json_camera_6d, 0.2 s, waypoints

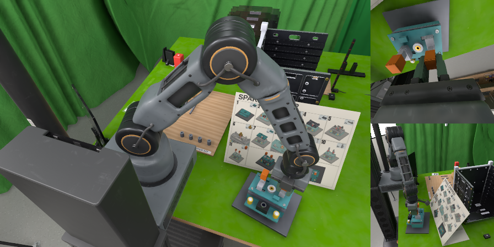R 311 198 742, 8 70 71, 83 35 -44, 19. Base. Camera 851, -7 -70 -71
{"arm": {"position": [0.311, 0.198, 0.742], "rotation": [0.554, -0.623, 0.553, 0.829, 0.350, -0.436], "gripper": 0.019}, "base": [0.000, 0.000, 0.000]}

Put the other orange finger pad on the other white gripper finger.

{"arm": {"position": [0.311, 0.199, 0.743], "rotation": [0.554, -0.621, 0.554, 0.829, 0.352, -0.435], "gripper": 0.033}, "base": [0.000, 0.000, 0.000]}
